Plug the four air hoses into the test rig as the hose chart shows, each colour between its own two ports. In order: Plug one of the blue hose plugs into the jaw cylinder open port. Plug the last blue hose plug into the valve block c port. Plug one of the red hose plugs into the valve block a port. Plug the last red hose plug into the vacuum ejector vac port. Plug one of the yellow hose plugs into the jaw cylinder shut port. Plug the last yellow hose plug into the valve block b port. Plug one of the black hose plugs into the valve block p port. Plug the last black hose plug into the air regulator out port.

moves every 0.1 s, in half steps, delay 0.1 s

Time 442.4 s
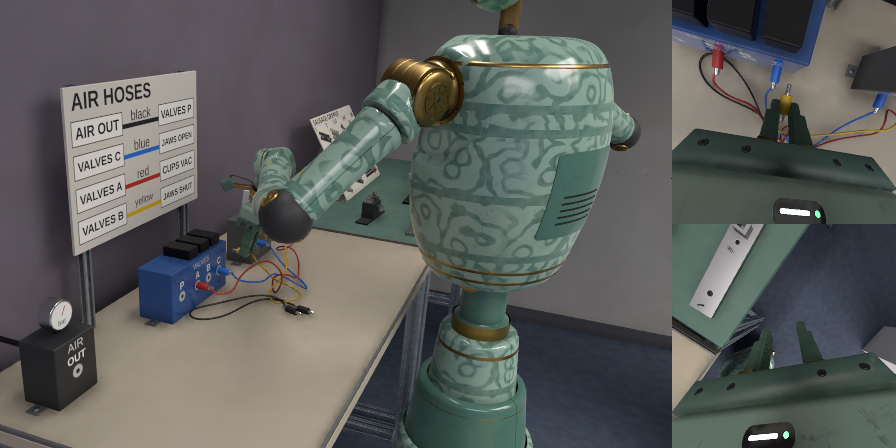C519 R614624693492594533586490551034e685567647 L455635575471595511531499595013e483586498

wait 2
L489506471
L479516443
L473530436500502500500
L473542446
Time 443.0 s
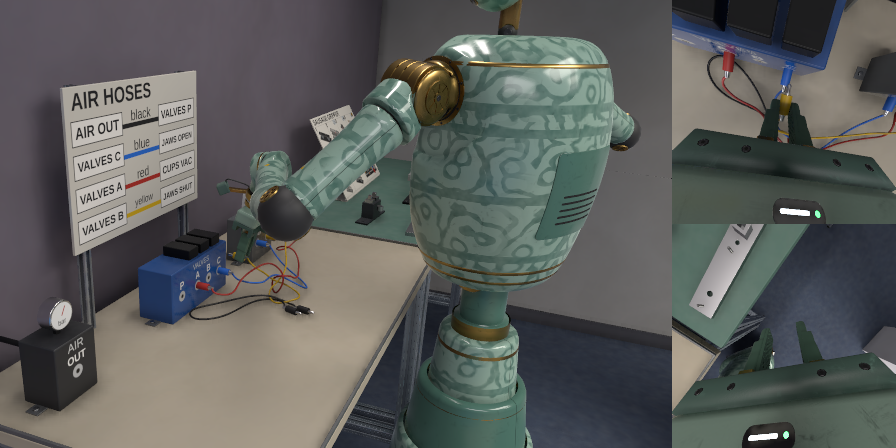C519 R614624693492594533585490551034e685567647 L453637569471595511531499595013e483583492

L477542464
L480534480
L483522492
L487510500
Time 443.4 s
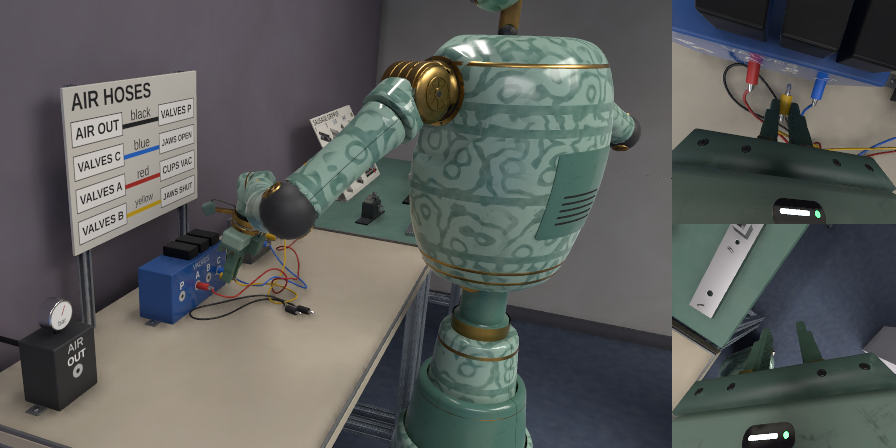C519 R614624693492594533586490551034e685567647 L447646561471595511532499595013e485581487

L486502505
L488500506
L485500506
L484500505
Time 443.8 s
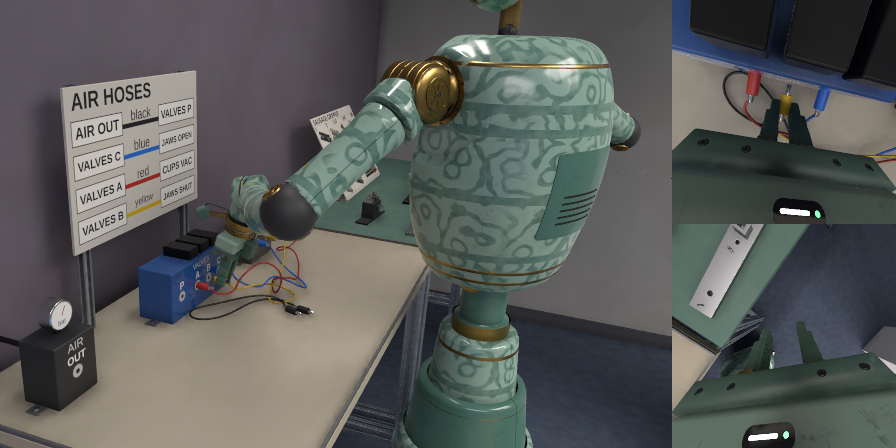C519 R614624693492594533586490551034e685567647 L444647562471595511532499595013e484582489

L486498505
hold
hold
hold
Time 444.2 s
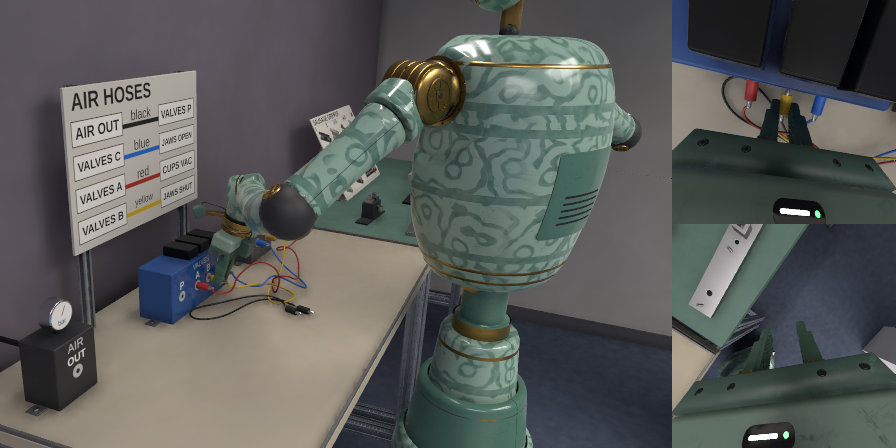C519 R614624693492594533586490551034e685567647 L443647563471595511532499595013e484582490

hold
L490500503
L484500505
L478500506
